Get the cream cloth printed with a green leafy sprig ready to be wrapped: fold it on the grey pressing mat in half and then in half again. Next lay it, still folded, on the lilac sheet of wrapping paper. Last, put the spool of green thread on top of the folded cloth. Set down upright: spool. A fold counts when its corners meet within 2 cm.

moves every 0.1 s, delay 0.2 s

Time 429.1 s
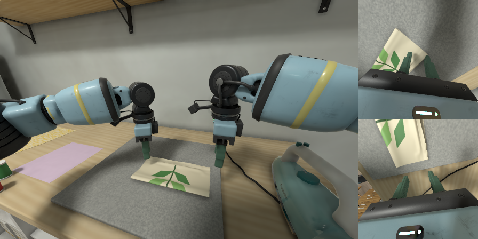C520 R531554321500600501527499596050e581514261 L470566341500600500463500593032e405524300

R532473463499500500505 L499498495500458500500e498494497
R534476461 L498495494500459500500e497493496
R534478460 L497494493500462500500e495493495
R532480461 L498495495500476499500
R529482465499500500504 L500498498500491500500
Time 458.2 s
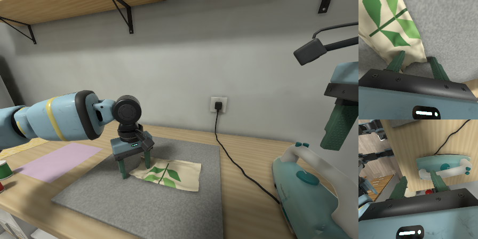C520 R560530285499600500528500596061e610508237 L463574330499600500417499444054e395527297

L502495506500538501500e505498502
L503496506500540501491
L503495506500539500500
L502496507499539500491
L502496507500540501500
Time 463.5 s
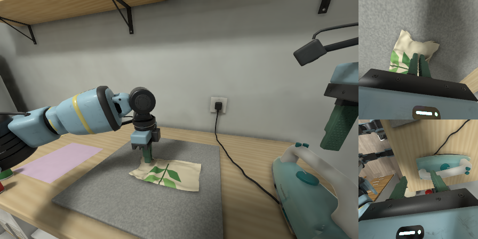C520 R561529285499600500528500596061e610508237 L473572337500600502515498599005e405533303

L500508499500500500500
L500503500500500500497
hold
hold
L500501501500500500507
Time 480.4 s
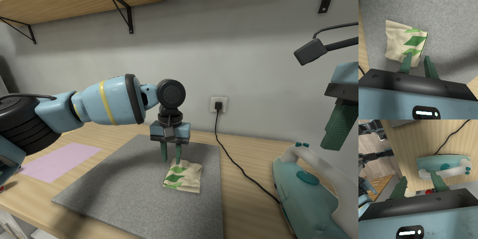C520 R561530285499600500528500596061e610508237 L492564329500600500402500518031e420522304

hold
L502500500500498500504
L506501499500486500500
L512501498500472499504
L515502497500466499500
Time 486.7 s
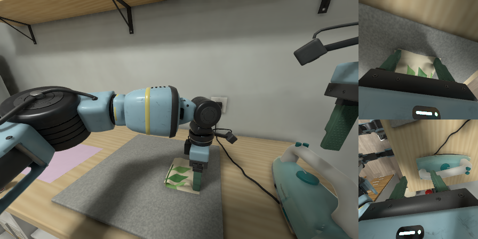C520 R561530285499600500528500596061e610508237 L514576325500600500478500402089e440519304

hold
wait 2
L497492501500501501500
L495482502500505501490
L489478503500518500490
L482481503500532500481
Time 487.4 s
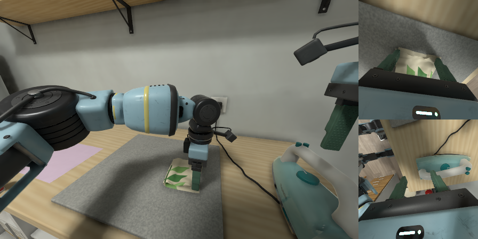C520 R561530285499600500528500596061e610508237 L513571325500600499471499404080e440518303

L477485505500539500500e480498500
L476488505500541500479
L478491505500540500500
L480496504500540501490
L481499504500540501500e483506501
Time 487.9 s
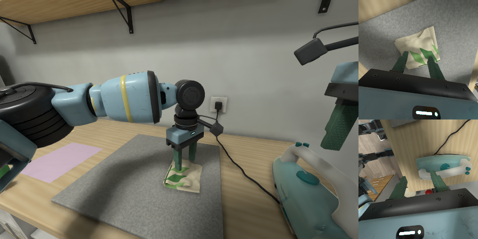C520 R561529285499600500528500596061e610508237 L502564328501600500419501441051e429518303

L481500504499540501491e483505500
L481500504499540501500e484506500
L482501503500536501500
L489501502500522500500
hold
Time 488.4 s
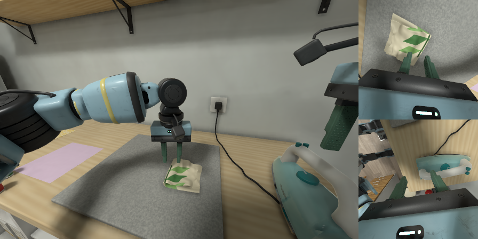C520 R561530285499600500528500596061e610508237 L491564330500600501401500511032e420522303

hold
hold
L502510500499501500496
L505520500499503499493
L505524500500503498500
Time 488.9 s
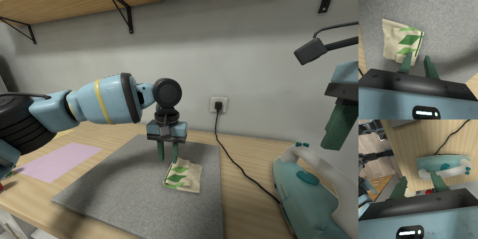C520 R561529285499600500528500596061e610508237 L491566330501600500402501518031e419523304

L503521500
L502516499500501499500
L501511500
L500506500
hold
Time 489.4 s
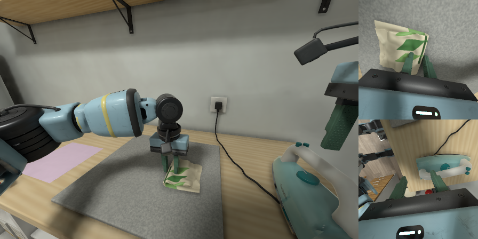C520 R561529285499600500528500596061e610508237 L493576330503600500402503521025e418529305

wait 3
L499503500
hold
hold
L500503500500500500490
L501503499499500500490
L502503499499500501490
L503504499500500501496
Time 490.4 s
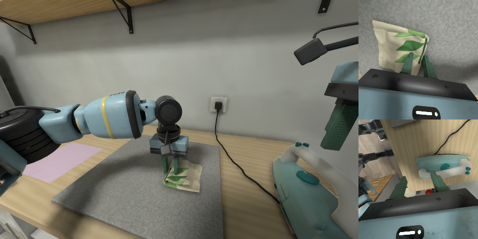C520 R561529285499600500528500596061e610508237 L493576330504600500402504522015e418529306

L503504499500499500497
L504503499
L505503499500500500495
L504503499
hold
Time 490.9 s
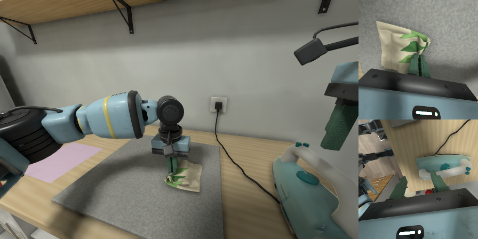C520 R561529285499600500528500596061e610508237 L494576329504600500402504521002e420529306

hold
hold
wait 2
L503492499499500501500
L505478499500500502500
L505464500501500502500
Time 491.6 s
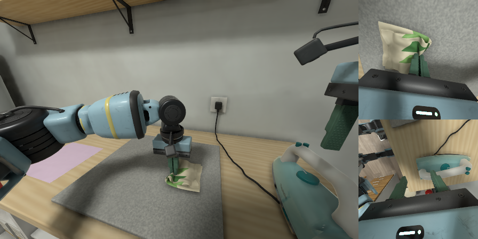C520 R561529285499600500528500596061e610508237 L495575329503600499402503521002e421529306

L502455499501500502500
L497451500e508475492
L493451501e505475491
L485453503500501500500e498479491
L476459505e490484491
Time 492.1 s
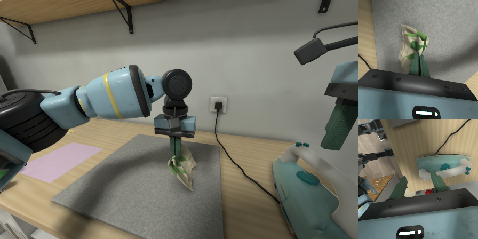C520 R561529285499600500528500596061e610508237 L496554329501600501402500521002e425517302

L464472508e480491493
L456485509e470499494
L451494510500501501500e466503494
L450499510
L451500510
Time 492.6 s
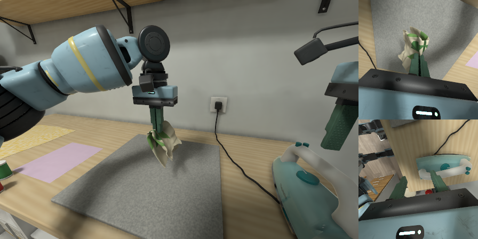C520 R561529285499600500528500596061e610508237 L475538333501600501403500523002e413514298

L450500510499501500500
L450501509e470507490
L450501510500501501500e471504487
L450500510502501501500e472502485
L449499510503501502500e473502484
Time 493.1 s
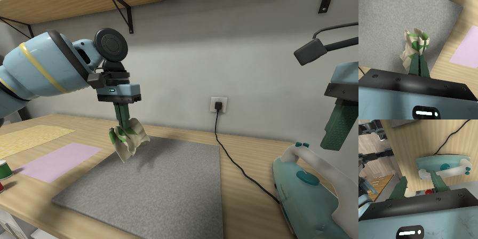C520 R561530285499600500528500596061e610508237 L448538338500600500403500524002e396518293

L449500510503501502500e476501484
L450500510503501502500e478503485
L450500511504501502500e480504486
L450500510504501503500
L450500510504501503500
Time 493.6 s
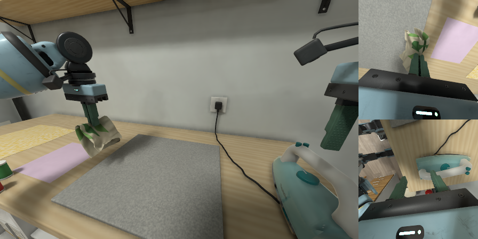C520 R561530285499600500528500596061e610508237 L423538343498600505404497526002e382520284

L451502510504501502500
L458515509503501502500
L467529508e485525495
L479536505501500501500e485527494
L487537503
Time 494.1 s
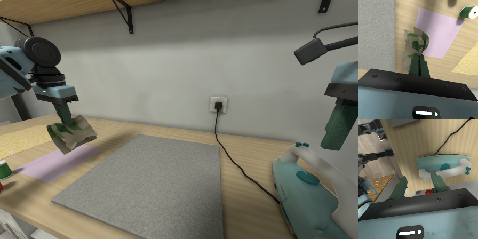C520 R561529285499600500528500596061e610508237 L397542348495599512404492527002e374528280

L487529503
L483521505
L480518506
L480518506
L481519506
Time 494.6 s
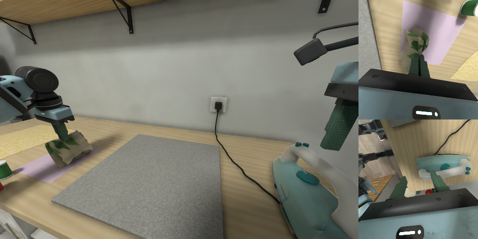C520 R561530285499600500528500596061e610508237 L388558351494599513404491527002e369536277

L482519505
L483519505
L483520505
L483521505
L484521505
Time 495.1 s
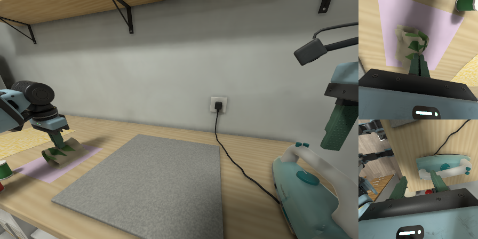C520 R561530285499600500528500596061e610508237 L378569354494599513404491527002e367540275

L487518504
L490513503
L495507501
hold
L500500500
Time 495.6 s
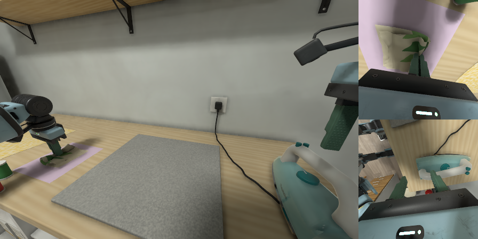C520 R561530285499600500528500596061e610508237 L371578356494599513404491527002e366542274

hold
L499500500500501500512
L497498502
L496496504500500500522
L496491504
L496486502500500500506
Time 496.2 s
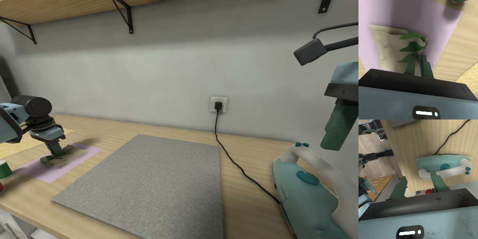C520 R561530285499600500528500596061e610508237 L370578357494599513404491527024e366542275

L497480501
L498475500500500500512e505489504
L499472497e504486503
L499472495
L499483496
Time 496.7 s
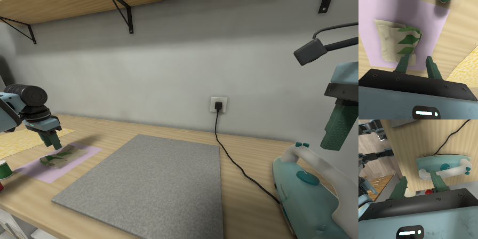C520 R561530285499600500528500596061e610508237 L368566357495599513404491528042e368537277

L499495498
hold
hold
L507502499499484499503
L514504497498469497507
L517505497498464496500
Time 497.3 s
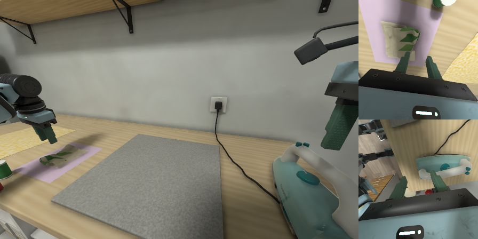C520 R561529285499600500528500596061e610508237 L368562355494599513403491525042e369536277

L516506496498464496504
L516505496498464496500
L516505496498464496504e503497503
L516506497498464496500
L517506497499463496505
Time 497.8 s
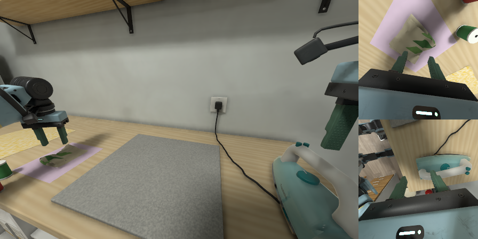C520 R561529285499600500528500596061e610508237 L377564353496600504409498459057e371536279

L518510496499464497500
L519514496499464498504
L518516497500468499500
L515515497500473500500
L508509498500484500500
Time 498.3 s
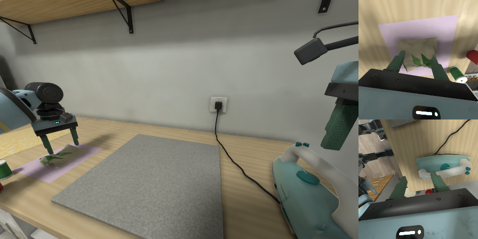C520 R561529285499600500528500596061e610508237 L388571351500600500459500409066e371538280

L503503499
hold
hold
L501507500500500500504
L502514499
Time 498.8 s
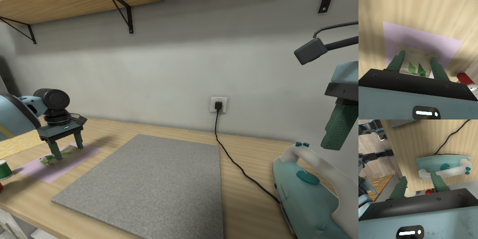C520 R561529285499600500528500596061e610508237 L390573351500600500473500404066e370539280

L501515499499500500500
L501511499e499500497
L501506500
L500502500
hold
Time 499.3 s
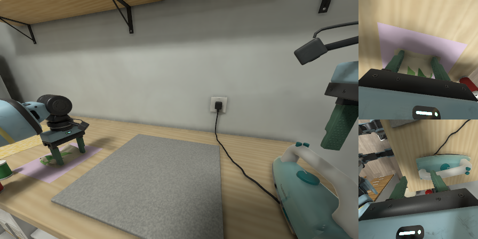C520 R561529285499600500528500596061e610508237 L391579351500600499473499404070e370541279

hold
hold
hold
hold
L500503500
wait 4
L500503500500500500500
L500503500501500500503
L500503501
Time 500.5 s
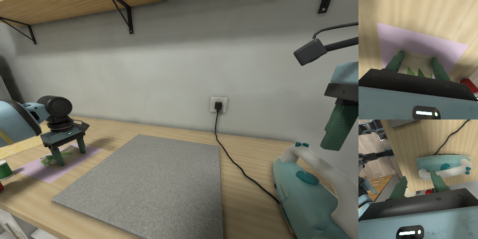C520 R561530285499600500528500596061e610508237 L391579351500600500473500404070e369541279

L500503503499501500507
L500503503
hold
hold
hold
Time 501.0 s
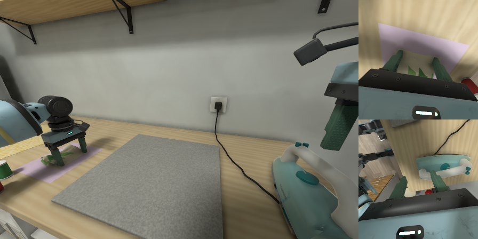C520 R561530285499600500528500596061e610508237 L391579352500600500472500404077e370541279

hold
L499503502500500500503
L500503504
L500503504
L500503503
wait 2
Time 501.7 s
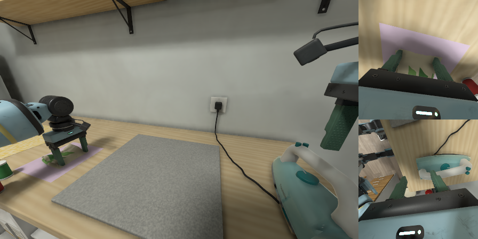C520 R561530285499600500528500596061e610508237 L391579353500600500472500404079e370541280

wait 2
L499503501499500500500
L499502501498500501500
L499502500497499501508
L499503499
L499503497499500500506
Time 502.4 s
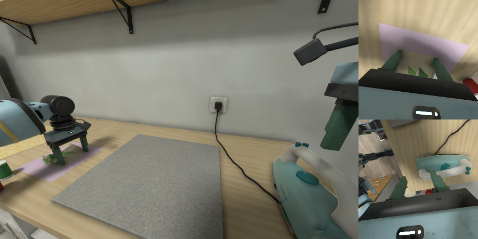C520 R561530285499600500528500596061e610508237 L391579353500600498473498404087e371540281

L498503497
L498503498
L499503498
hold
hold
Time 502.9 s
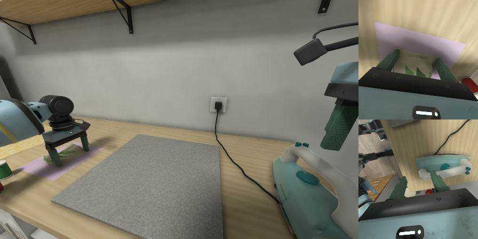C520 R561530285499600500528500596061e610508237 L391579352500600499473499404093e370541280

hold
L499503499500500500500
L499504499502500500500
L499504499502500500500
hold
L499503500499500500505
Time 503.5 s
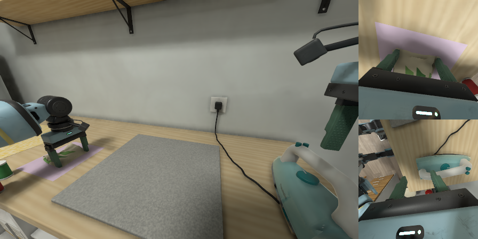C520 R561530285499600500528500596061e610508237 L391579352500600502473502404092e369541279

L499503501
hold
L499503501
hold
hold
hold
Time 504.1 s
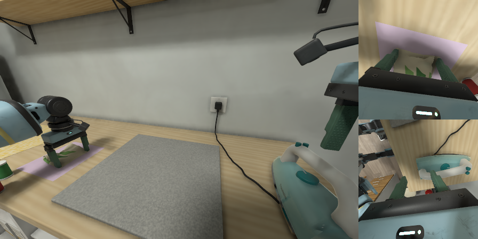C520 R561530285499600500528500596061e610508237 L390579352500600501473501404097e370541279

L499499500
L499493500
L499484500
L498477499500501501490
L491478494502506503491
L482483488505511506485
L477485484507513507500
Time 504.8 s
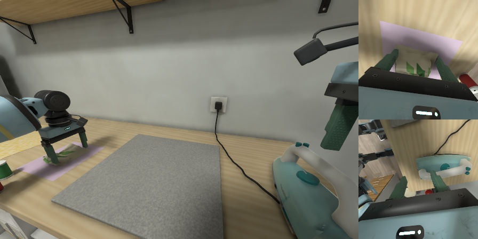C520 R561530285499600500528500596061e610508237 L390572352499600501471501404088e370539279

L477486483507513507491
L478487484507513507500
L477489484506513507494
L474491481504514507500
L471493477501515506494
